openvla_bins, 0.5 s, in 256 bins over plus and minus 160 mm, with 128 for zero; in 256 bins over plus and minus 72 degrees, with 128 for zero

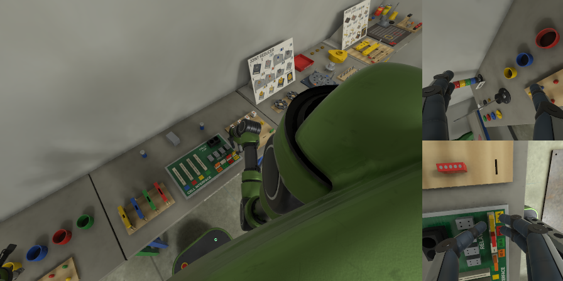R 135 44 985, 7 61 79, 62 59 -52, 21, tips 0 -19 145, 12 19 147, -12 19 146. L -674 389 556, -75 15 64, 60 57 56, 126, tips 0 75 145, 12 -74 147, -12 -74 147. Base. Head -37 57. Camera 927, 0 -54 -84

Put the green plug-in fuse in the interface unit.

201 89 155 130 127 129 43 128 128 128 128 128 128 128 128 128 128 128 128 128 128 128 255 128 128 128 128 128 128 128 128 128 128 128 128 128 128
